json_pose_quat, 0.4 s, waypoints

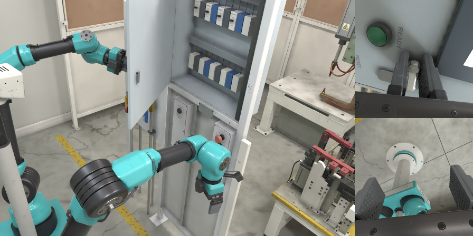R 480 -400 1190, 0 0 -100, -29 -96 0, 94. L 518 126 1465, 58 -79 -20, 10 -18 98, 18. Camera -116 -870 2022, 56 62 -56, 77 -63 7
{"right": {"position": [0.480, -0.400, 1.190], "rotation": [0.001, -0.989, 0.147, 0.000], "gripper": 0.094}, "left": {"position": [0.518, 0.126, 1.465], "rotation": [0.598, 0.740, 0.232, 0.202], "gripper": 0.018}}

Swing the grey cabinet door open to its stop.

{"left": {"position": [0.469, 0.278, 1.467], "rotation": [0.633, 0.752, 0.128, 0.132], "gripper": 0.000}}
